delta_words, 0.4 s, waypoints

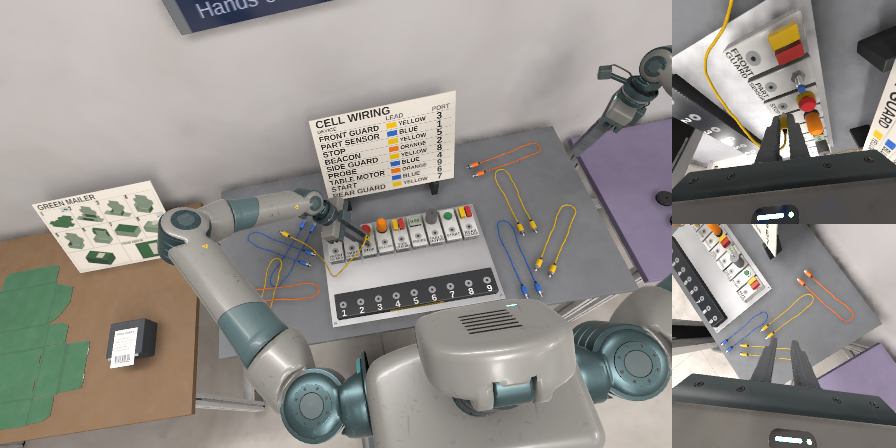R 514 884 642, -29 96 -4, 58 21 79, 26. L -74 1077 508, 52 85 -7, 13 0 99, 14. Base. Camera 1163, -13 88 46, 99 15 0

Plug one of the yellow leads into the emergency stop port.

R right 0 tipaway 0 L left 1 down 6 tipaway 0 close 14 B500500500
